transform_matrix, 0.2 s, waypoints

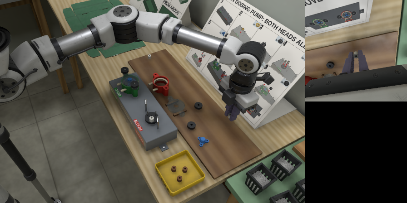R 818 -265 62, 0 0 -100, 2 -100 0, 13. Base. Camera 350 -630 706, 32 60 -73, 89 -46 0
matrix: 1.000 0.016 -0.001 0.818 0.016 -1.000 -0.001 -0.265 -0.001 0.001 -1.000 0.062; gripper: 0.013
base: 0.000 0.000 0.000

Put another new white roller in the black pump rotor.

matrix: 0.993 -0.120 0.000 0.812 -0.120 -0.993 -0.002 -0.262 0.000 0.002 -1.000 0.099; gripper: 0.010
